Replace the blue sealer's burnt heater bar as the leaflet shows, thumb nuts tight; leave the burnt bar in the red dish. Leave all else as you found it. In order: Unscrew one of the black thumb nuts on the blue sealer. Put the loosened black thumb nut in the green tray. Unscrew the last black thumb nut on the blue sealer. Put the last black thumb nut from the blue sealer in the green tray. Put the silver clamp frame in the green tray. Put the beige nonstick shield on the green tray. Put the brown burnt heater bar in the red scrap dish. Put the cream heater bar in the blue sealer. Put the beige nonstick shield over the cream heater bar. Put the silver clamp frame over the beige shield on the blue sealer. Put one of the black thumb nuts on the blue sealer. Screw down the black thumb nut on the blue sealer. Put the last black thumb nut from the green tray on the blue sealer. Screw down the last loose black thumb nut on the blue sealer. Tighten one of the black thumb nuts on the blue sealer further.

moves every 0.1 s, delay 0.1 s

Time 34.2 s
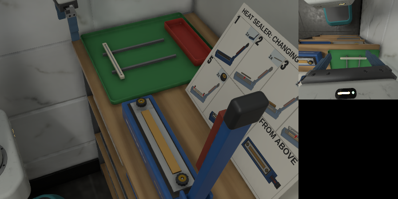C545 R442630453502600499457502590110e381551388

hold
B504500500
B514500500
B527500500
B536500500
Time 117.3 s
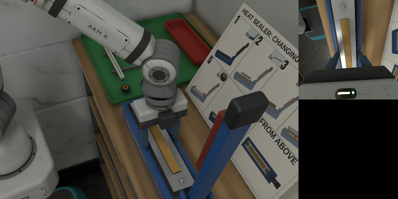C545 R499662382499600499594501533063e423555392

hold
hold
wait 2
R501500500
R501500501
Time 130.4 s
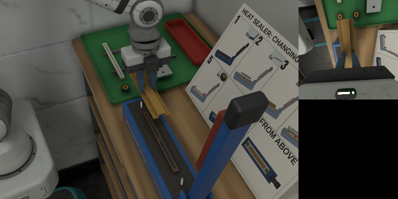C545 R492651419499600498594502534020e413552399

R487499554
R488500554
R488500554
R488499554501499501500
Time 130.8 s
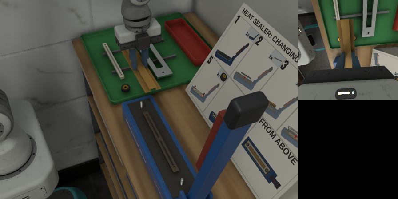C545 R487651441499600498594501534020e414553404

R488499553
R489500553
R489505553
R488510551
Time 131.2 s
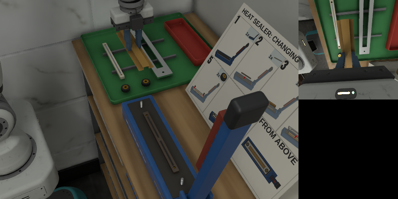C545 R482651463499600498594502535020e418555411

R490522541
R494532529
R497538516
R499537507
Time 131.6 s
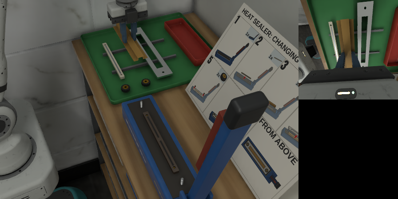C545 R479659480499600498594502535020e423558421

R499529502
R500521500
R500513500
R500508499
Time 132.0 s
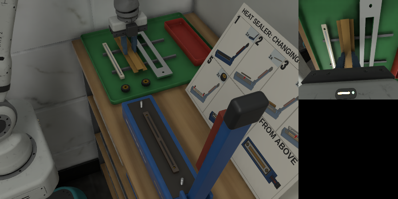C545 R478672482498600498594502535020e427561427

hold
R500501500
hold
hold
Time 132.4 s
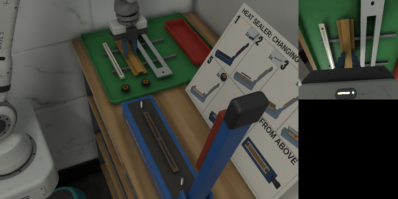C545 R478674482499600498594502535020e428562427

R500500500500500500515
R500500500500500500511
hold
hold
hold
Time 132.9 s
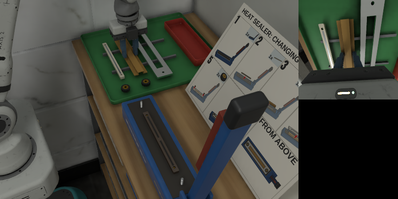C545 R479674482499600498594502535031e428562427

hold
R500497500
R500493500
R500484500
R500475500
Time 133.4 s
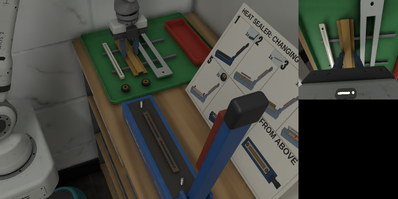C545 R479673482499600498594502535031e428561427

R500465495
R502457488
R505459476
R509469462
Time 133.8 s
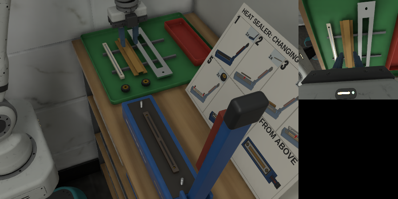C545 R479660480499600498594502535031e423558421

R511483451
R512492446
R512498446
R512500446
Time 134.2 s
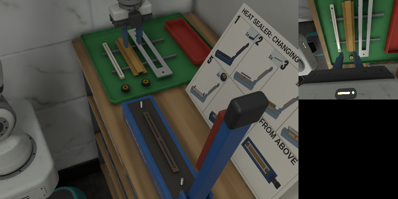C545 R482651461499600499594502535031e417554410

R512500446
R512500446
R513500446500501500500
R513500445
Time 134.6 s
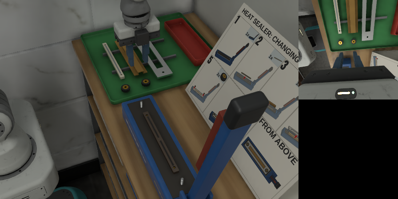C545 R487650439499600499594502535031e413553403

R513500445
R513500445
R513500446
R513500446
